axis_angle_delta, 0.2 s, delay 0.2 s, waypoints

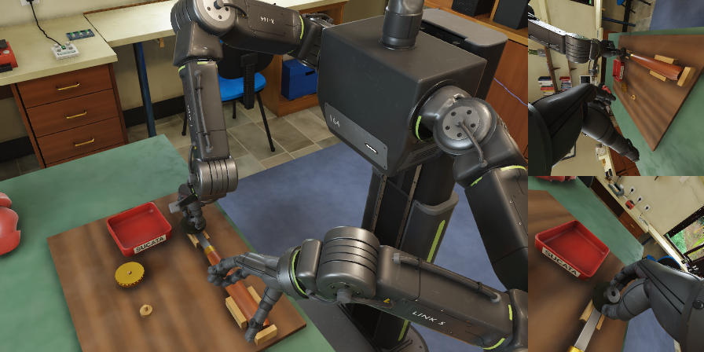R 453 -98 60, 0 0 -100, 2 -100 0, 32, tips 13 17 104, 20 61 105, 5 61 106, -8 34 56, -18 33 50. L 515 219 178, 64 -6 -76, 9 100 0, 81, tips 13 10 103, 18 -89 104, 3 -90 105, -11 -90 102, -24 -88 86. Base. Camera 684 566 723, -41 -67 -62, -86 51 1

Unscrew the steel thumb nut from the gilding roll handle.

right position: 0.0 -0.1 0.1; rotation: -0.24 -0.52 0.82 0.7; gripper: 2.1; thumb: 0.0 0.5 0.0; index: 0.0 -0.6 0.0; middle: 0.0 -0.7 0.0; ring: 0.0 0.0 0.0; little: -0.1 0.0 -0.1
left position: 0.0 0.0 0.0; rotation: -0.65 0.63 0.43 0.6; thumb: 0.0 0.0 0.0; index: 0.0 0.0 0.0
base: 0.0 0.0 0.0
